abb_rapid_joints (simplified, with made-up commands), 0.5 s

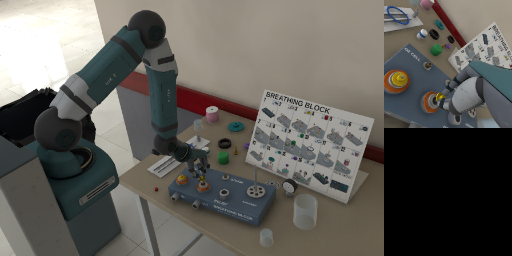R joints 13 53 134 -45 -15, 454 -82 112, 0 -15 -99, 100 -2 0, 2, tips 15 34 124, 16 57 125, 7 44 68. Torso joints 840. Base. Camera -282 -839 996, 58 61 -54, 66 -74 -12
MoveAbsJ [12.7,53.3,133.9,-45.2,-14.5], v10, fine, tool0;
g_MoveTo 1.6;
Set_thumb [15.4,34.3,124.1];
Set_index [15.9,57.5,125.2];
Set_middle [6.8,44.4,67.6];
Set_torso [839.7];
Set_base [0.0,0.0,0.0];

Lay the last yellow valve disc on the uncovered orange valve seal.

MoveAbsJ [12.9,53.8,133.3,-45.1,-14.8], v10, fine, tool0;
g_MoveTo 0.0;
Set_thumb [15.5,37.3,123.3];
Set_index [16.0,54.6,124.2];
Set_middle [6.8,43.6,66.8];
